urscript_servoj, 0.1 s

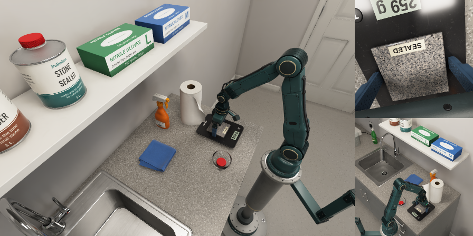R joints 53 18 127 0 35 -8, 205 -275 31, 0 0 -100, 71 71 0, 110. Camera 546 331 819, -13 -67 -73, -97 23 -4
servoj([0.9287, 0.3126, 2.2208, 0.0020, 0.6086, -0.1438])
rq_move(0)

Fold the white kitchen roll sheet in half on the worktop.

servoj([0.9285, 0.2518, 2.1721, 0.0049, 0.7095, -0.1501])
rq_move(93)
